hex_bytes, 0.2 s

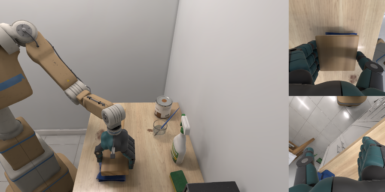R -388 649 44, 0 100 0, 65 0 76, 156, tips 0 -96 181, 43 93 184, 14 93 184, -14 93 184, -43 93 184. L -93 764 463, 0 100 -10, -100 -1 -7, 119, tips 0 75 181, 43 -70 184, 14 -70 184, -14 -70 184, -43 -70 184. Camera 1757, 4 63 77, 100 -6 0

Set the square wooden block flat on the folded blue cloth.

8008008008008008000008008008008008008008008008008008008008008008007FD805841800800800551800800800800800800800800800800800800800800800
